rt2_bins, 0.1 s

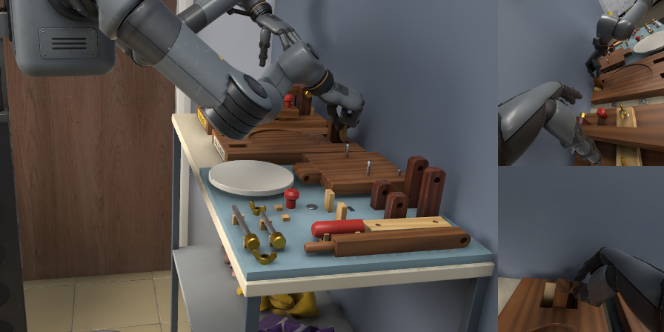R 683 -66 881, 27 31 -91, 87 -49 9, 0, tips 16 35 123, 24 55 124, 6 45 63, -14 42 57. L 652 235 980, 9 -19 -98, -39 90 -21, 96, tips 17 13 122, 29 -106 123, 6 -107 125, -18 -107 121. Base. Camera -91 -1167 1246, 41 85 -34, 91 -41 6

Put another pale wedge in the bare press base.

0 127 127 128 128 128 128 255 128 128 128 128 128 128 128 128 128 128 128 128 128 128 128 128 128 128 0 128 128 128 128 128 128 128 128 128 128 128 128 128 128 128
